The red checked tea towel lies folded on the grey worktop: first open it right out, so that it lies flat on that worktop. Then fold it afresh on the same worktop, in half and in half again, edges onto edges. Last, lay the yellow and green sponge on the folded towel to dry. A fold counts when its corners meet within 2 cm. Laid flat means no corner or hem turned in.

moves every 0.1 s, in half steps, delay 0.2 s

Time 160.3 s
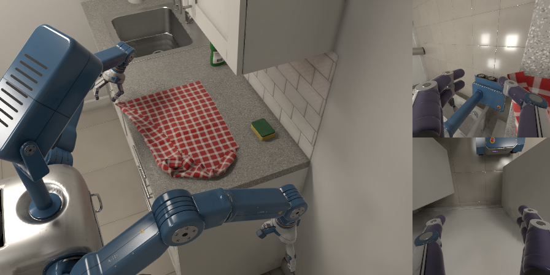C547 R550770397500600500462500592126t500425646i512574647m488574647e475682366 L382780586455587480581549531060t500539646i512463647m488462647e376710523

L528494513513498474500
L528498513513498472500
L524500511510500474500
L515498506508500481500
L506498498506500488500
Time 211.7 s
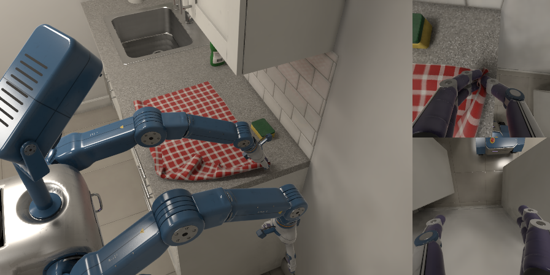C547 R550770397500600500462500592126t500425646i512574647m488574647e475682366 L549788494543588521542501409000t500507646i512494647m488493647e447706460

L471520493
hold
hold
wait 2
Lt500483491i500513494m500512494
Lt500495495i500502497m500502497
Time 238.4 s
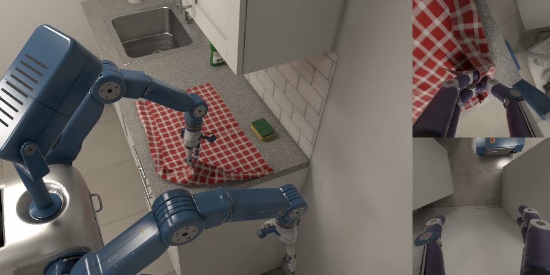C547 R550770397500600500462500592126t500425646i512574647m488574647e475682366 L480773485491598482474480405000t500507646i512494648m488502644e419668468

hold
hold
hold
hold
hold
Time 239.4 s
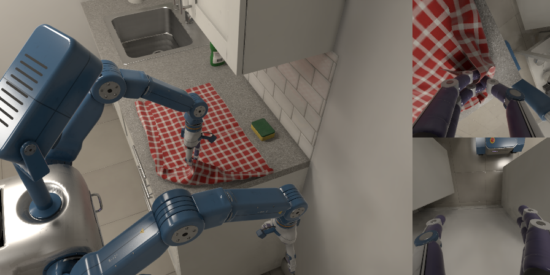C547 R550770397500600500462500592126t500425646i512574647m488574647e475682366 L480773485491598482474480405000t500507646i512494648m488502644e419668468

hold
hold
hold
hold
hold
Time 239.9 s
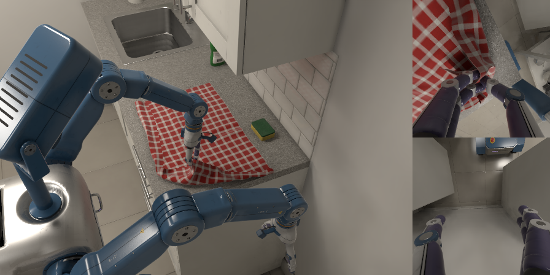C547 R550770397500600500462500592126t500425646i512574647m488574647e475682366 L480773485491598482474480405000t500506646i512494648m488502644e419668468

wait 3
L495494491500494500500
L495492481502486499500
L495490471502478499500
L494490464503472500500
L494490461501468502500
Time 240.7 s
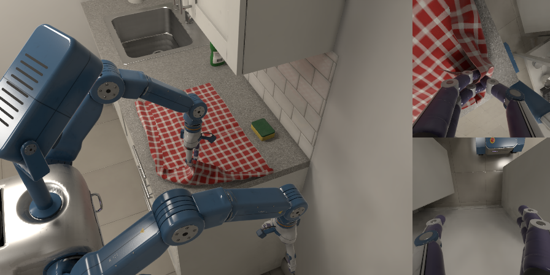C547 R550770397499600500462500592126t500425646i512574647m488574647e475682366 L480772482493598482483481403000t500506646i512494648m488502644e418667465

L493494462501468502500
L492496465501468502500
L494498467501468502500
L495498465500468503500
L495500465498468504500
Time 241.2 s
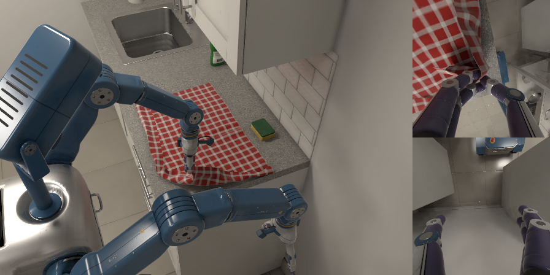C547 R550770397499600500462500592126t500425646i512574647m488574647e475682366 L479771474496598483511483402000t500506646i512494648m488502644e417663456

L495502468498468504500
L495506471498468504500
L495508471498468504500
L495510471498468504500
L493514469498470504500
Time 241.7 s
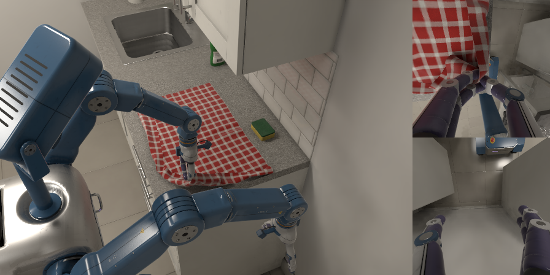C547 R550770397499600500462500592126t500425646i512574647m488574647e475682366 L478772466498598481539483410000t500506646i512494648m488502644e418663449

L495516471498470504500
L497514477497474503500
L496510483498482501500
L497504490498490501500
hold
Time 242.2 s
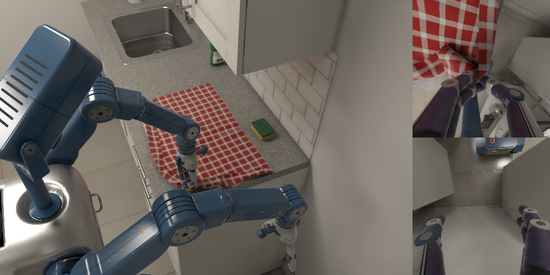C547 R550770397499600500462500592126t500425646i512574647m488574647e475682366 L478776460499598480560484422000t500506646i512494648m488502644e419664443

hold
L495498497
hold
hold
hold
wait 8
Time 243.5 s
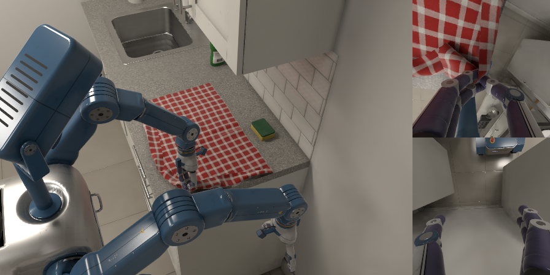C547 R550770397500600500462500592126t500425646i512574647m488574647e475682366 L478777460499598479561484423000t500506646i512494648m488502644e420664443

hold
hold
hold
hold
hold
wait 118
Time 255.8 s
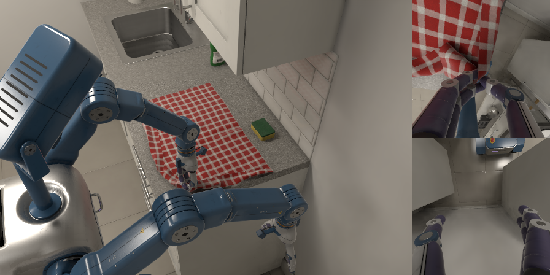C547 R550770397500600500462500592126t500425646i512574647m488574647e475682366 L478777460499598479561484423000t500506646i512494648m488502644e420664443

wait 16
L498502491497502497500
L499510486493504495500
L498520478491506492500
L498526476487506490500
L498530476486508489500
L500530477486510486500
L499524483490510488500
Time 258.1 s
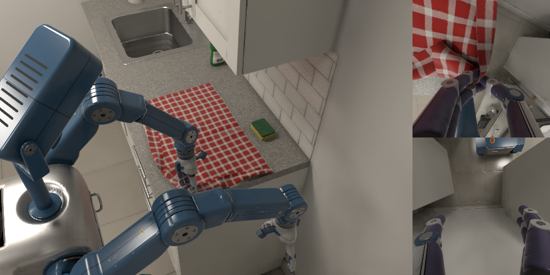C547 R550770397500600500462500592126t500425646i512574647m488574647e475682366 L479781456504596472557475422000t500506646i512494648m488502644e422666445

L498518488492508491500
L498508491496506495500
hold
hold
hold
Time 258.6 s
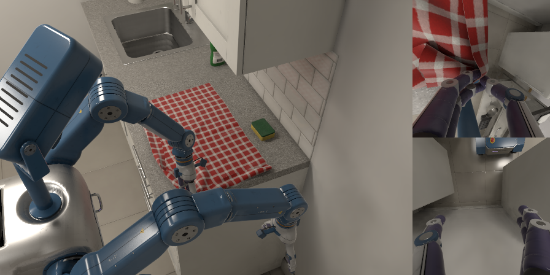C547 R550770397500600500462500592126t500425646i512574647m488574647e475682366 L479786454509593465549466420000t500506646i512494648m488502644e424668448

L496498495
hold
L497500493
hold
L495498494
hold
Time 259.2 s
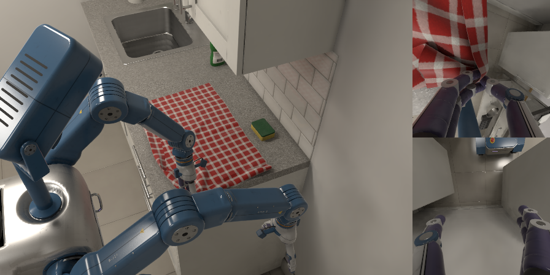C547 R550770397500600500462500592126t500425646i512574647m488574647e475682366 L479787453509593466550466420000t500506646i512494648m488502644e424668447

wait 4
Lt500486492i500516492m500504497
Lt500497497i500504496m500494501
Lt500512499i500490498m500483502
Lt500515500i500484499m500478503
Lt500520501i500482499m500481502
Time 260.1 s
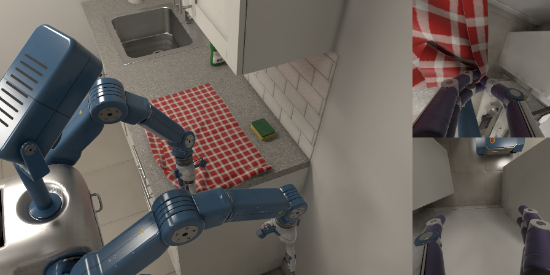C547 R550770397500600500462500592126t500425646i512574647m488574647e475682366 L479786453509593465549466420000t500506645i512493648m488499644e424668447

Lt500511501i500489500m500488501
hold
hold
L498500491499500498500
L500502487495502497500
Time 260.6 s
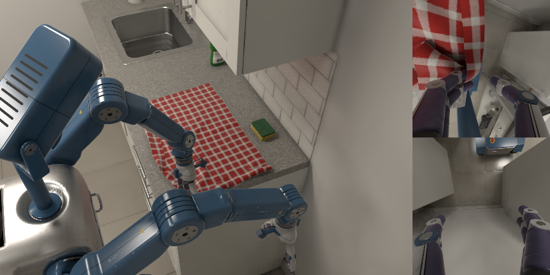C547 R550770397500600500462500592126t500425646i512574647m488574647e475682366 L479786453509593465549466420030t500524645i512477646m488478647e424668447

L502504480491504495500
L507504474488504492500
L509504467487506490500
L510500461484506490500
L510496464484506490500
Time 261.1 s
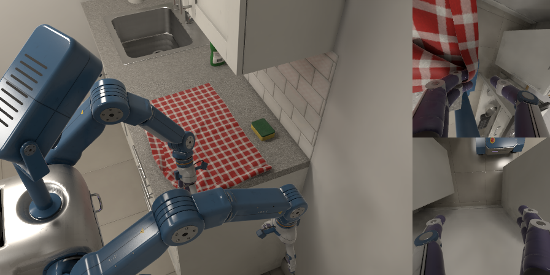C547 R550770397500600500462500592126t500425646i512574647m488574647e475682366 L481787449512591460546459421030t500525646i512477646m488477647e426670447

L506494472489504493500
L500490484496504495500
L499482493499504496500i500501500
L496470498500504497500
L494460502503504500500
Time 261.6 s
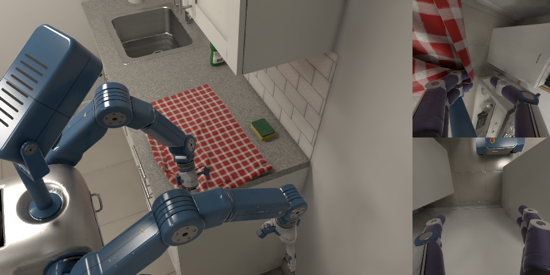C547 R550770397499600500462500592126t500425646i512574647m488574647e475682366 L483786444515586452540450423031t500525646i512477646m488477647e427670445

L492458506506502501500
L495462507507502502500
L495474504
L494486499
hold
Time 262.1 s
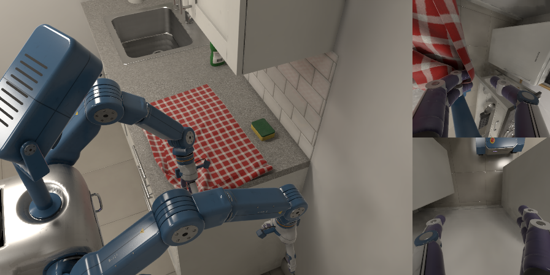C547 R550770397500600500462500592126t500425646i512574647m488574647e475682366 L483778446514588455538453421030t500525646i512477647m488477647e421666444

hold
hold
hold
hold
L497498497
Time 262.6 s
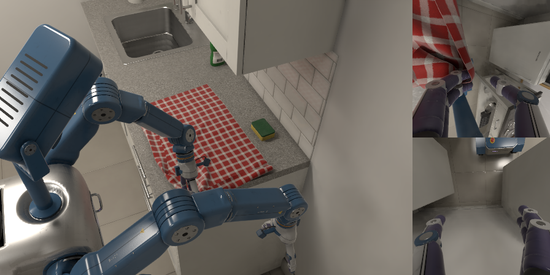C547 R550770397499600500462500592126t500425646i512574647m488574647e475682366 L483777446514588455538453420030t500525646i512477647m488477647e421665444

hold
hold
hold
hold
hold
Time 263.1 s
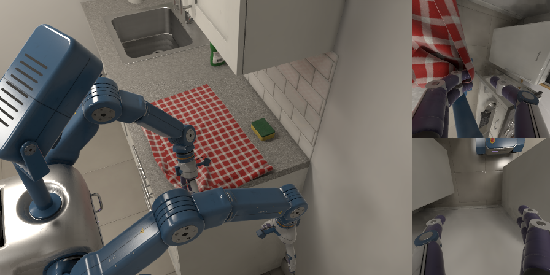C547 R550770397500600500462500592126t500425646i512574647m488574647e475682366 L483777446514588455539453420030t500525646i512477647m488477647e421665444

hold
L496496495t500505500i500494500m500494500
L497494493t500517500i500482500m500482500
L497492493t500529500i500471500m500471500
L497490493t500535500i500467500m500466500
L497490493499500498500t500535500i500463500m500463500
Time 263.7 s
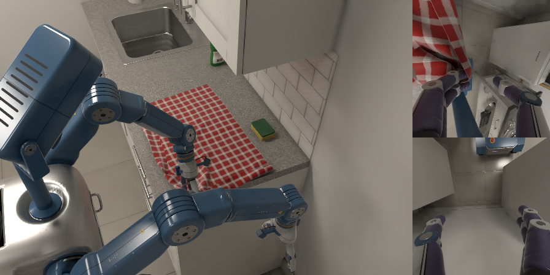C547 R550770397499600500462500592126t500425646i512574647m488574647e475682366 L483776445514588455539453420059t500539646i512463647m488463647e421665443

L498490491t500525499i500474499m500474499
L498492494t500512499
L497492497t500505499
L496492501500502500500
L492490509506502501500
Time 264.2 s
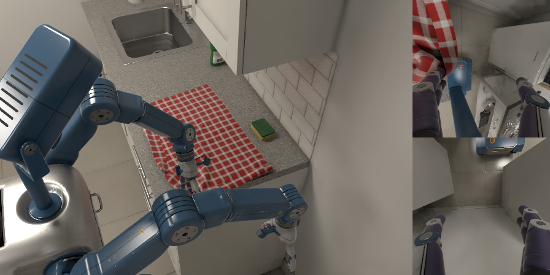C547 R550770397500600500462500592126t500425646i512574647m488574647e475682366 L483774445514588454538453421126t500574646i512427647m488427647e420665442

L490486516510502502500
L488484523514502504500
L487482526515502503500
L486482527517502505500
L486482527517502505500
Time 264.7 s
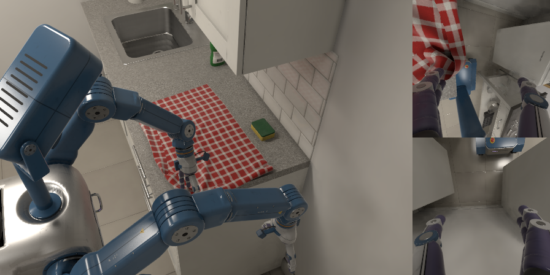C547 R550770397499600500462500592126t500425646i512574647m488574647e475682366 L481771450512592462538461416126t500576645i512426647m488427647e417662443

L486482527517504505500
L488486520513504503500
L490490513508502504500
L492494506
L496496501503500500500
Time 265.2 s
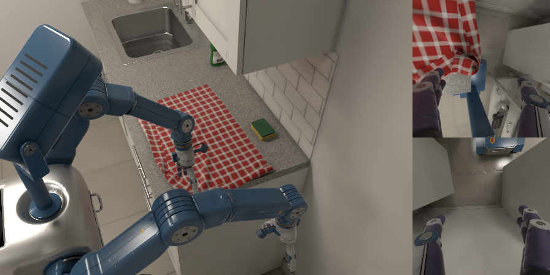C547 R550770397500600500462500592126t500425646i512574647m488574647e475682366 L479768457508596473537472412126t500576645i512426647m488427647e413660443

hold
hold
L494504505499504498500t500494500i500506500m500506500
L493512516499508498500t500488500i500512500m500512500
L491524530497510497500t500488500i500512500
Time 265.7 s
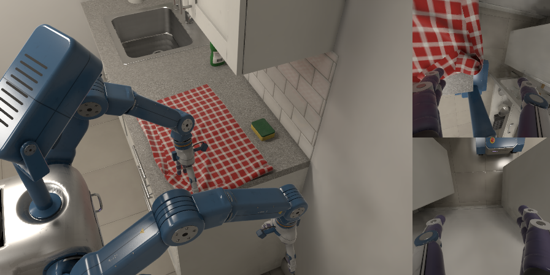C547 R550770397500600500462500592126t500425646i512574647m488574647e475682366 L479768458508596474537473411126t500574646i512427647m488428647e413660444

L489530537497512497500t500490500i500511500m500511500
L489534534498512494500t500493500i500511500m500511500
L491536528498512494500t500494500i500511500m500511500
L492538519497510497500t500494500i500511500m500511500
L496540511497510497500t500494500i500511500m500511500
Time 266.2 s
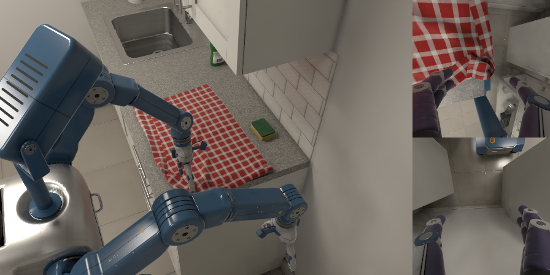C547 R550770397500600500462500592126t500425646i512574647m488574647e475682366 L477776467508595470526469409096t500559646i512446647m488446647e415663459

L498544504496508498500t500493500i500511500m500511500
L497544500495508497500t500492500i500511500m500511500
L497536497496506498500t500491500i500512500m500512500
L498528494496504498500t500491500i500512500m500512500
L500514487t500491500i500512500m500512500
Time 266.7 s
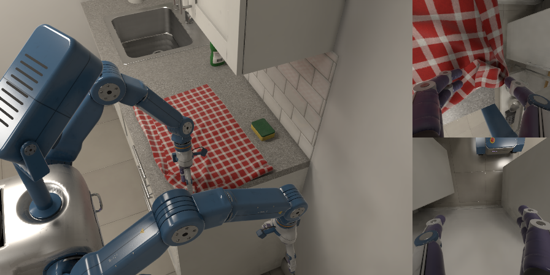C547 R550770397500600500462500592126t500425646i512574647m488574647e475682366 L477787468507594466519465408070t500548646i512462647m488462647e420669467

L499506480500500500500t500491500i500512500m500512500
L501502476503500500500t500489500i500505500m500505500
L501500476504500499500t500488500i500506500m500505500
L500498484503500500500t500487500i500504500m500504500
Lt500494500i500501500m500501500
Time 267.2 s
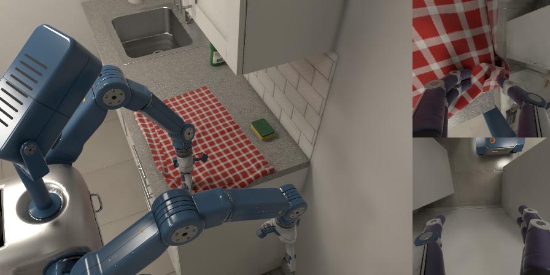C547 R550770397500600500462500592126t500425646i512574647m488574647e475682366 L478789465507594467519466408042t500534646i512475647m488475647e423670462

Lt500495498i500506499m500506499
Lt500489496i500512497m500512497
Lt500485495i500516496m500516496
hold
Lt500503503i500492502m500492502
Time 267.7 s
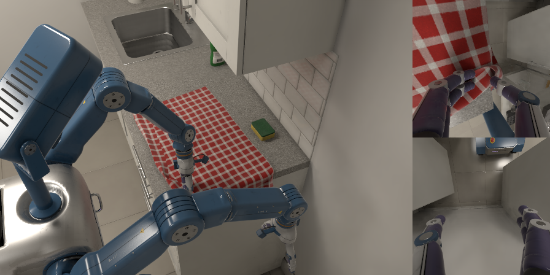C547 R550770397500600500462500592126t500425646i512574647m488574647e475682366 L478789464507594467519466408015t500519643i512487645m488487645e424670461

Lm500488503
hold
hold
hold
Lt500501500
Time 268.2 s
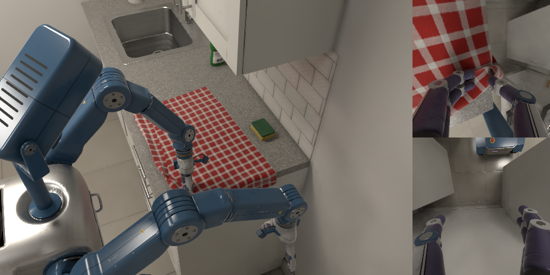C547 R550770397500600500462500592126t500425646i512574647m488574647e475682366 L478789464507594467519466408025t500521646i512479647m488479646e423670461

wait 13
L496478508506496501500
L494458521511494504500
L493446526512494506500
L493450526512494506500
L495466517508496504500
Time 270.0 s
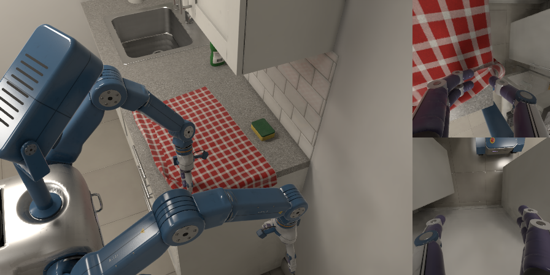C547 R550770397499600500462500592126t500425646i512574647m488574647e475682366 L477783468506596472523472407026t500522646i512479647m488479646e419666460

hold
L497498500
hold
hold
hold
